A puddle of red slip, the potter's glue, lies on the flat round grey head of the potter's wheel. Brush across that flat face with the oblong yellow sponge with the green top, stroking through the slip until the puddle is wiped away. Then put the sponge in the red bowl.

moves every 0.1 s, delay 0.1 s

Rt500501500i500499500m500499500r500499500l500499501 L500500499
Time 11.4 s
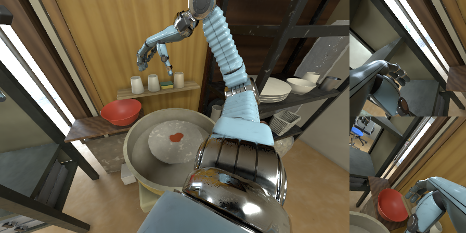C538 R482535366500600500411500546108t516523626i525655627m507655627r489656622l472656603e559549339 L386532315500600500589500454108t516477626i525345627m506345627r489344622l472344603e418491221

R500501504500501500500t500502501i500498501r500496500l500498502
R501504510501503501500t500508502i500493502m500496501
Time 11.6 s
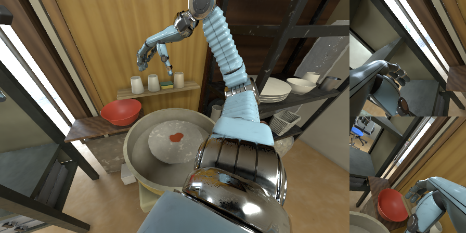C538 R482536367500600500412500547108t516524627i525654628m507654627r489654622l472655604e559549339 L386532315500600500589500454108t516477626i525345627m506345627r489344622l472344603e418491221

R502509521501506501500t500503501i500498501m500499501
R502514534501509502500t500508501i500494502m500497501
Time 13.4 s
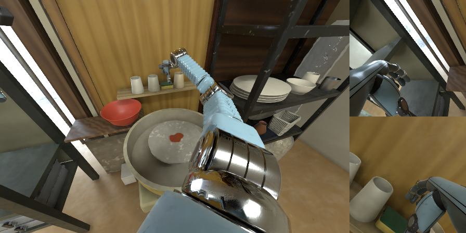C538 R486573453494598517469482594108t516527626i525651627m507651627r489652622l472654605e536555346 L386532315500600500589500454108t516477626i525345627m506345627r489344622l472344603e418491221

R496519521
R497513514
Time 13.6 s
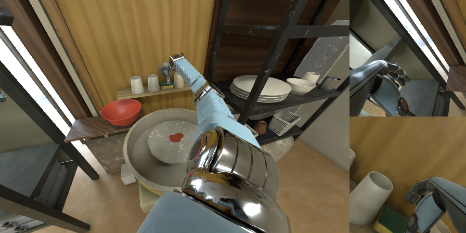C538 R485578458494598517470482594108t516527626i525651627m507651627r489652622l472654605e530555348 L386533315500600500589500454108t516477626i525345627m506345627r489344622l472344603e418491221

R498507507
R499502502
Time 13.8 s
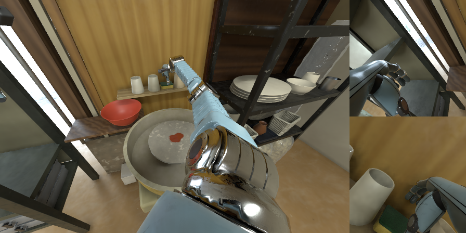C538 R485580460494598518470481594108t516527626i525651627m507651627r489652622l472654605e527555348 L386533315500600500589500454108t516477626i525345627m506345627r489344622l472344603e418492221

hold
hold
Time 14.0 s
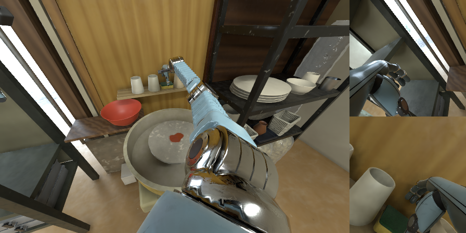C538 R485580460494598518470481594108t516527626i525651627m507651627r489652622l472654605e527556348 L386532315500600500589500454108t516477626i525345627m506345627r489344622l472344603e418492221

hold
hold
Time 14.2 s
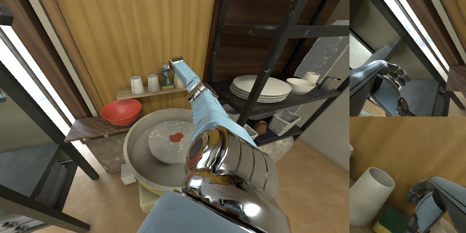C538 R485580460494598518470481594108t516527626i525651627m507651627r489652622l472654605e527556348 L386533315500600500589500454108t516477626i525345627m506345627r489344622l472344603e418492221

hold
R500498499
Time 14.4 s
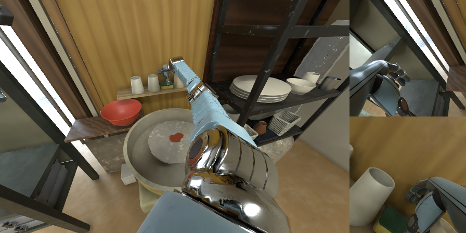C538 R485580460494598518470481594108t516527626i525651627m507651627r489652622l472654605e527556348 L386533315500600500589500454108t516477626i525345627m506345627r489344622l472344603e418492221

hold
hold
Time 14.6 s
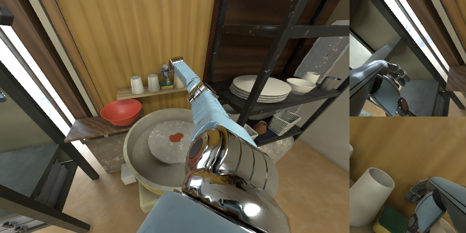C538 R485580460494598518470481594108t516527626i525651627m507651627r489652622l472654605e527556348 L386533315500600500589500454108t516477626i525345627m506345627r489344622l472344603e418492221

R500500499
R500506500501500500500
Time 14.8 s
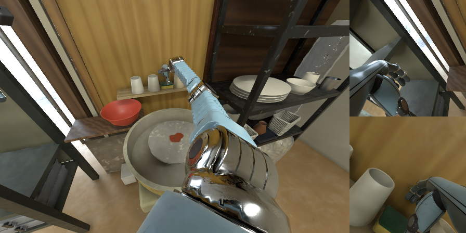C538 R485580460494598518470481594108t516527626i525651627m507651627r489652622l472654605e528556348 L386533315500600500589500454108t516477626i525345627m506345627r489344622l472344603e418492221

R499513502
R499520503
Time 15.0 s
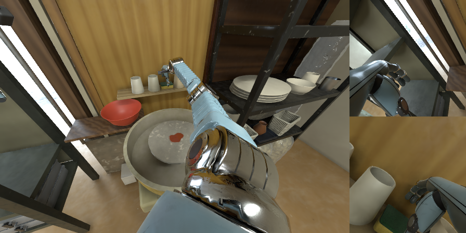C538 R485583460494598519470480593108t516527626i525651627m507651627r489652622l472654605e527557348 L386532315500600500589500454108t516477626i525345627m506345627r489344622l472344603e418492221

R498523503t500501500i500499500r500498500l500499501
R499522502500501500500t500503501i500498501m500499501
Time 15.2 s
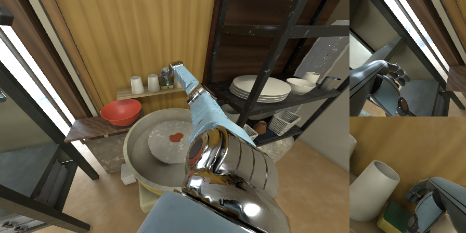C538 R485588461494598519470480593108t516527626i525651627m507651627r489651622l472654605e525559348 L386533315500600500589500454108t516477626i525345627m506345627r489344622l472344603e418492221

R500517501499502499500t500501500i500499500m500499500
R500510500496503497500t500502500i500498500m500499500
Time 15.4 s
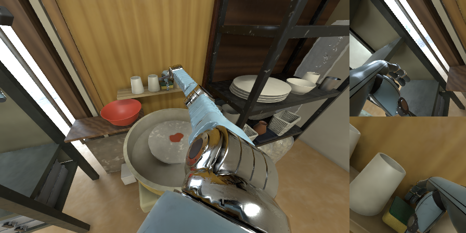C538 R485592461495598518472481594105t516529627i525650628m507651628r489650622l472653606e524560347 L386533315500600500589500454108t516477626i525345627m506345627r489344622l472344603e418492221

R500502500494504496500t500503500i500497501m500498500
R500498500495503496500t500499500i500501500m500499500
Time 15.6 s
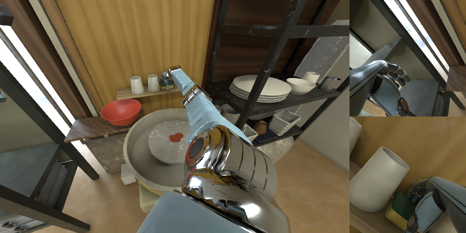C539 R482592462498599514472486595103t516530627i525648628m506650627r489650622l472653606e519557350 L385532315500600500589500455108t516477626i525345627m506345627r489344622l472344603e419491221

R501498499496502496500t500499500i500501500
R501498499
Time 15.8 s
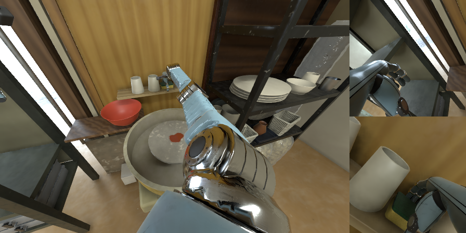C538 R485593461501599511475490596104t516529627i525649628m506649627r489650622l472653606e517555349 L386533315500600500589500454108t516477626i525345627m506345627r489344622l472344603e418492221

hold
hold
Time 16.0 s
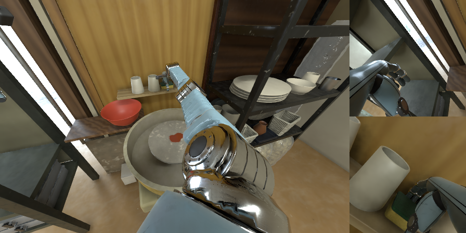C538 R485592461502599510475491596104t516529627i525649628m506649627r489650622l472653606e516554349 L386533315500600500589500454108t516477626i525345627m506345627r489344622l472344603e418492221

Rt500501501i500495500m500494500r500494500l501497501
Rt500506503i500489500m500488500r500488500l501488500
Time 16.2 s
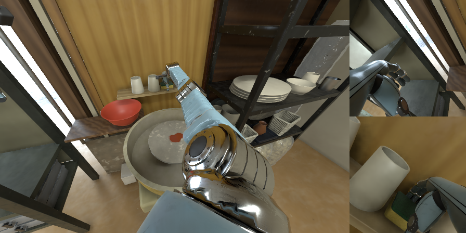C538 R485592461502599510475491596102t516529627i525648628m506648627r489648622l472651607e516554349 L386533315500600500589500454108t516477626i525345627m506345627r489344622l472344603e418492221

Rt500514501i500489500m500488500r500488500l500489500
Ri500489500m500488500r500488500l499491498
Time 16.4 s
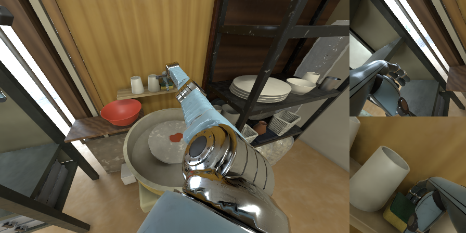C538 R485592461502599510475490596087t516536629i525639628m506638627r489639622l473641607e516554349 L386533315500600500589500454108t516477626i525345627m506345627r489344622l472344603e418492221

Ri500489500m500488500r500488500l499490499
Ri500489500m500488500r500488500l500489499
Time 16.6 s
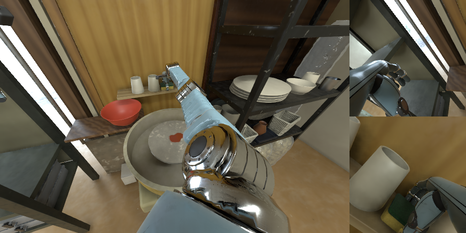C538 R485592461502599510475490596074t516541629i525632628m506631627r489631622l472636606e516554349 L386533315500600500589500454108t516477626i525345627m506345627r489344622l472344603e418492221

Rt500504499i500490500m500495500r500495500l500490500
Rt500507500i500495500m500495500r500496500l500495500
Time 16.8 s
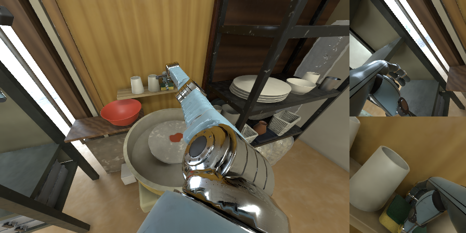C538 R485592461502599510475490596066t516543628i525626628m506625627r489625622l472628606e516554349 L386533315500600500589500454108t516477626i525345627m506345627r489344622l472344603e418492221

Rt500510500i500497500
R501496498t500511500
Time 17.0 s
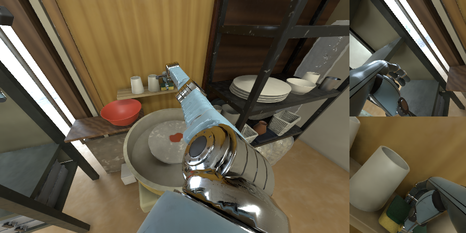C538 R485592461502599510475490596060t516547628i525624628m506624627r489624622l472626606e516554349 L386533315500600500589500454108t516477626i525345627m506345627r489344622l472344603e418492221

R502491495500501500500t500499500m500499500r500494500l500494500
R503488487t500501500i500495500m500497500r500492500l500493500
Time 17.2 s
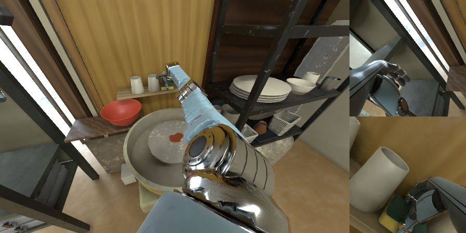C538 R485591460502599510476490597057t516550628i525624628m506624627r489623622l472624606e519555349 L386533315500600500589500454108t516477626i525345627m506345627r489344622l472344603e418492221

R504488477t500503500i500493499m500495499
R505490466
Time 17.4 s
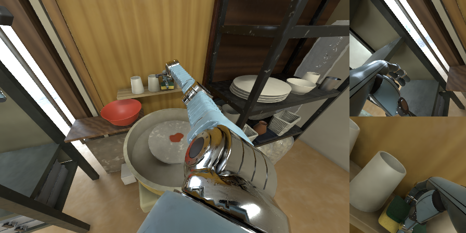C538 R486588456502599511476490597056t516549628i525621627m506621627r489618622l472620606e527558347 L386533315500600500589500454108t516477626i525345627m506345627r489344622l472344603e418492221

R506492461t500505500i500495500m500497500l500498500
R505494466t500505500i500495500m500497500r500497500l500498500
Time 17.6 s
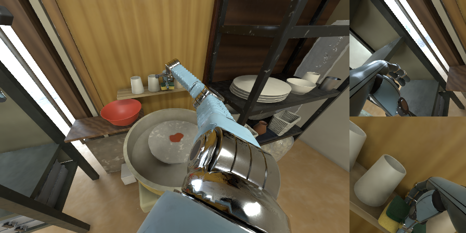C538 R487586448502599511476489597053t516551628i525619627m506620627r489617622l472619606e538560345 L386532315500600500589500454108t516477626i525345627m506345627r489344622l472344603e418492221

R503496475t500505500m500497500l500497500
R501498487t500505500m500497500r500496500
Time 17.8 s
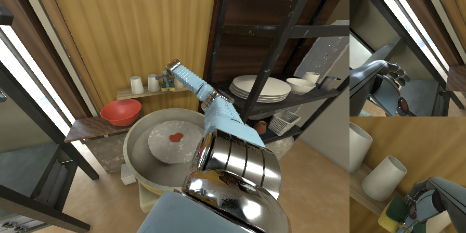C539 R485585443501599511475489596050t516552628i525618627m506619627r489616622l472617606e543560345 L385532315500600500589500455108t516477626i525345627m506345627r489344622l472344603e419491221

Rt500504500m500497500l500498500
Rt500503500r500497500l500498500
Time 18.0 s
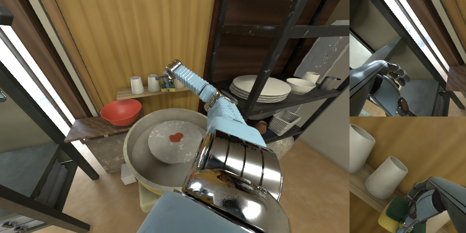C538 R488585441502599511476490597048t517553628i525618627m506618627r489615623l472616606e544561343 L386533315500600500589500454108t516477626i525345627m506345627r489344622l472344603e418492221

Rt500502500r500497500
R500500498500499500500t500501500
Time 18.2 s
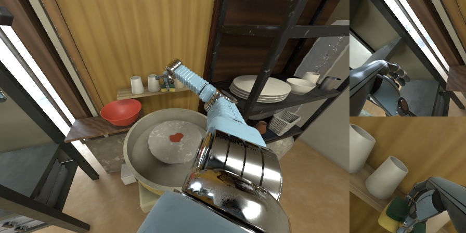C538 R488585441502599510476490597048t517553628i525618627m506617627r489614623l472615606e544561343 L386533315500600500589500454108t516477626i525345627m506345627r489344622l472344603e418492221

R502501494500497500500i500498500m500499500
R505503488499494500500t499501500
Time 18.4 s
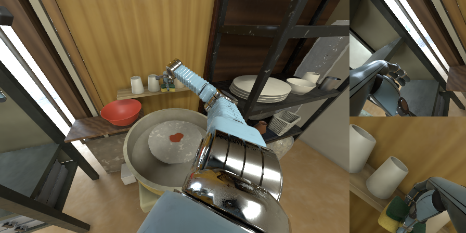C538 R488586440502599510474490596049t517552628i525617627m506617627r489613623l472615606e546561343 L386533315500600500589500454108t516477626i525345627m506345627r489344622l472344603e418492221

R510506478499489500500t499501500
R513508470499485500500i500499500
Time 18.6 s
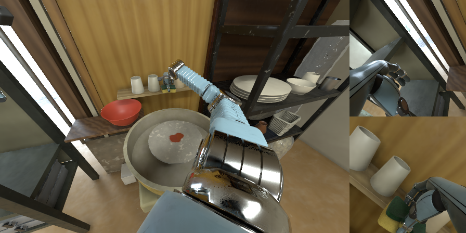C538 R490587436501599510467491594049t516552628i525618627m506617627r489613623l472615606e552562340 L386533315500600500589500454108t516477626i525345627m506345627r489344622l472344603e418492221

R515510465499483500500t500501500
R515511463499482500500 L500499499
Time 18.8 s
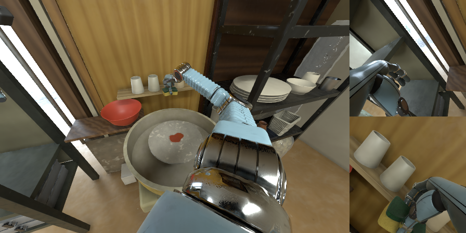C538 R493589428500600510455491589050t516551628i525618627m506617627r489613623l472615606e560564336 L386532315500600500589500454108t516477626i525345627m506345627r489344622l472344603e418492221

R516511463499481500500
R516510463499481500500
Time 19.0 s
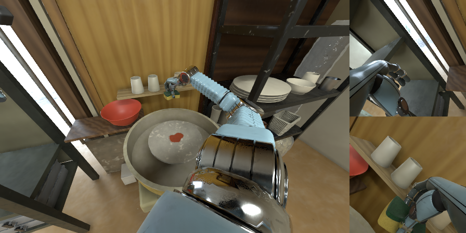C539 R494591421498600510441491581050t516551628i525618627m506617627r489613623l472615606e566565332 L385532315500600500589500455108t516477626i525345627m506345627r489344622l472344603e419491221

R516510463498481500500
R516511463498481500500
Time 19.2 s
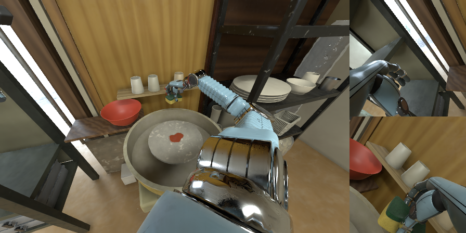C538 R500594412497600509432492573050t516551628i525618627m506617627r489613623l472615606e573568325 L386532315500600500589500454108t516477626i525345627m506345627r489344622l472344603e418492221

R516511463499481499500
R516511463499481500500
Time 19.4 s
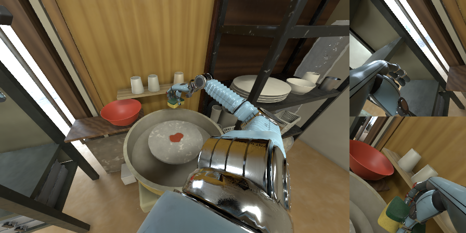C538 R503596404497600509422492562050t516551628i525618627m506617627r489613623l472615606e577570319 L386532315500600500589500454108t516477626i525345627m506345627r489344622l472344603e418492221

R515510462498481500500
R515511463498481500500
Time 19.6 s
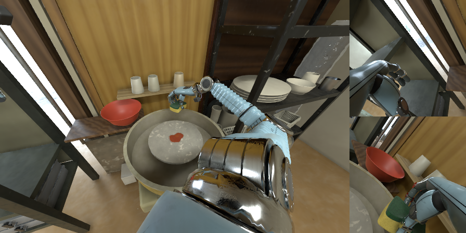C538 R507598396496600508414492551050t516551628i525618627m506617627r489613623l472615606e580572315 L386532315500600500589500454108t516477626i525345627m506345627r489344622l472344603e418492221

R516511463499481499500
R516511462499481499500
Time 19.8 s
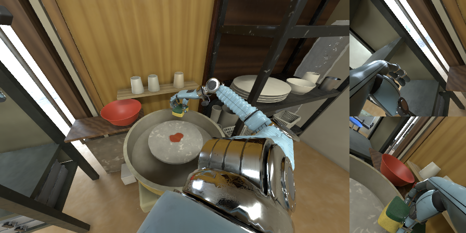C538 R510601388495600507408493538050t516551628i525618627m506617627r489613623l472615606e582574310 L386532315500600500589500454108t516477626i525345627m506345627r489344622l472344603e418492221

R515511462499481499500
R515511463498481499500
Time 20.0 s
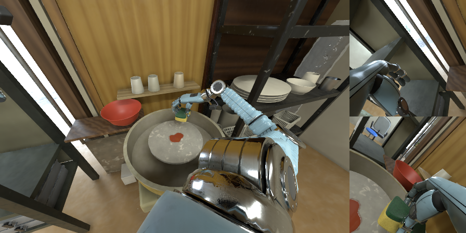C538 R513603380495600506403493525050t516551628i525618627m506617627r489613623l472615606e584576306 L386532315500600500589500454108t516477626i525345627m506345627r489344622l472344603e418492221

R515512463498480500500
R515512463499480500500
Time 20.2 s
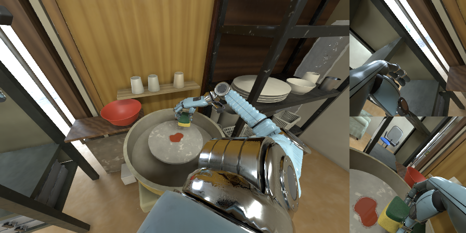C538 R516606372494600505401494510050t516551628i525618627m506617627r489613623l472615606e585577304 L386532315500600500589500454108t516477626i525345627m506345627r489344622l472344603e418492221

R515513465499482499500
R513514469499484499500
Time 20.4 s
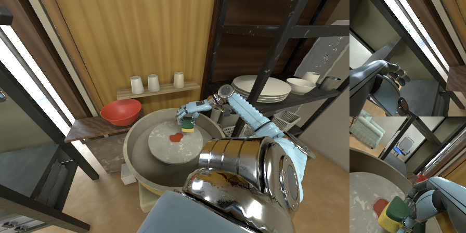C538 R520608365494600505400494497050t516551628i525618627m506617627r489613623l472615606e586577301 L386532315500600500589500454108t516477626i525345627m506345627r489344622l472344603e418492221

R510520480498488499500e502501496
R506524491499492499500
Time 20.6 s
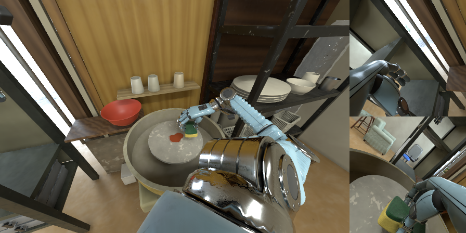C538 R522612360494600503401494488050t516551628i525618627m506617627r489613623l472615606e587578299 L386532315500600500589500454108t516477626i525345627m506345627r489344622l472344603e418492221

R503522499499496500500
R501515502
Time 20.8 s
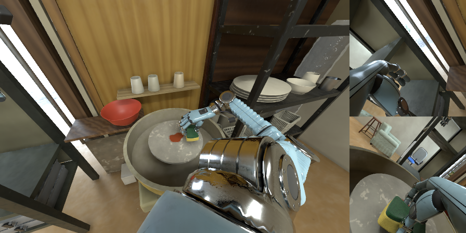C538 R521619360494600503402494483050t516551628i525618627m506617627r489613623l472615606e585581301 L385534315500600500589500455108t516477626i525345627m506345627r489344622l472344603e418493221

R500508501 L500500499
R500502500500500499500
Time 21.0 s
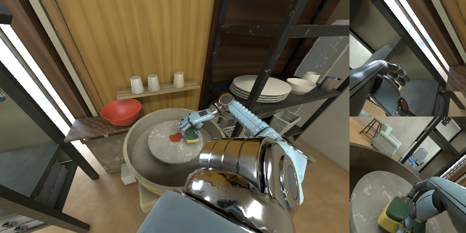C539 R521621361494600502402494483050t516551628i525618627m506617627r489613623l472615606e584582301 L385534315500600500589500455108t516477626i525345627m506345627r489344622l472344603e418493220

hold
hold
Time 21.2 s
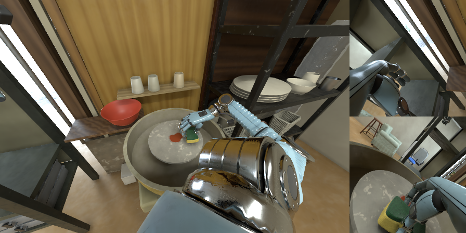C538 R523619360494600502401495484050t516551628i525618627m506617627r489613623l472615606e585580300 L386532315500600500589500454108t516477626i525345627m506345627r489344622l472344603e418491221

R499502500
R498504500
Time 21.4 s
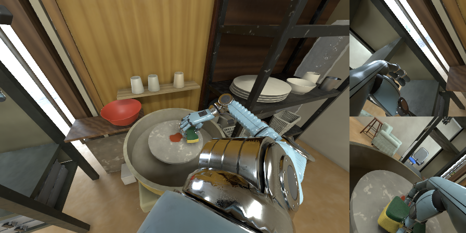C538 R523619360494600502401495484050t516551628i525618627m506617627r489613623l472615606e585580300 L386532315500600500589500454108t516477626i525345627m506345627r489344622l472344603e418491221

R497506500
R496508500
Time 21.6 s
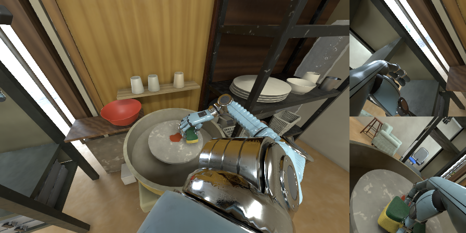C538 R522621360494600502401495484050t516551628i525618627m506617627r489613623l472615606e585581300 L386532315500600500589500454108t516477626i525345627m506345627r489344622l472344603e418491221

R494506500501500500500
R493504499
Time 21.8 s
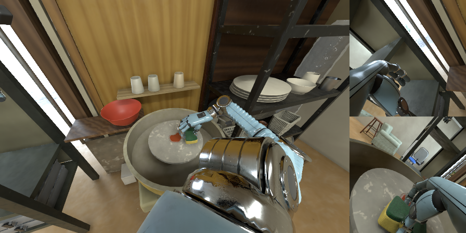C538 R521622360494600503401495484050t516551628i525618627m506617627r489613623l472615606e584581300 L386532315500600500589500454108t516477626i525345627m506345627r489344622l472344603e418491221

R492503499
R491502500
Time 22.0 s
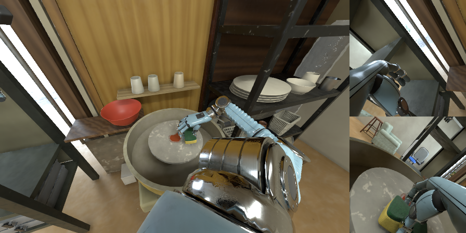C538 R519622360494600503401495484050t516551628i525618627m506617627r489613623l472615606e584582301 L386532315500600500589500454108t516477626i525345627m506345627r489344622l472344603e418491221

R491501500
R492501500
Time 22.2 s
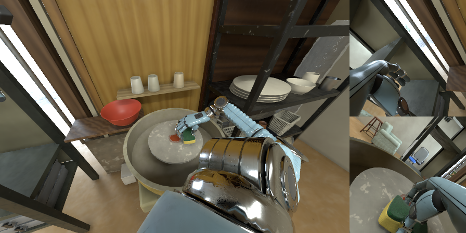C538 R518622360494600503401495484050t516551628i525618627m506617627r489613623l472615606e583582301 L386532315500600500589500454108t516477626i525345627m506345627r489344622l472344603e418491221

R492501500
R492501499
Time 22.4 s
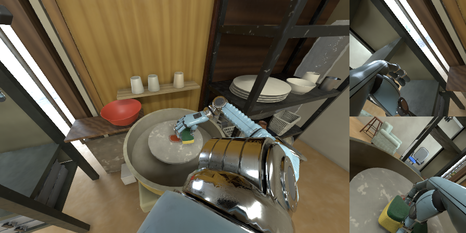C538 R516622360494600503401495484050t516551628i525618627m506617627r489613623l472615606e583582302 L386532315500600500589500454108t516477626i525345627m506345627r489344622l472344603e418491221

R491501499
R491501499
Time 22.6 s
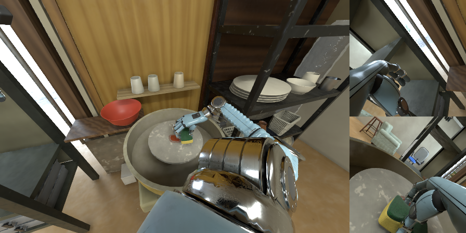C538 R514622360495600503401495484050t516551628i525618627m506617627r489613623l472615606e582583302 L386532315500600500589500454108t516477626i525345627m506345627r489344622l472344603e418491221

R491501500
R492501500
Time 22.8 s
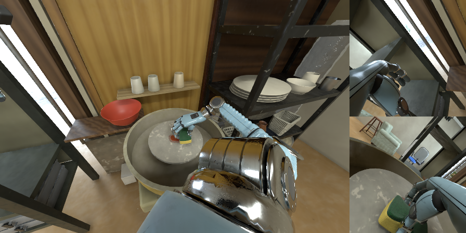C538 R512622360495600503401495484050t516551628i525618627m506617627r489613623l472615606e582583303 L386532315500600500589500454108t516477626i525345627m506345627r489344622l472344603e418491221

R492501500
R491501499
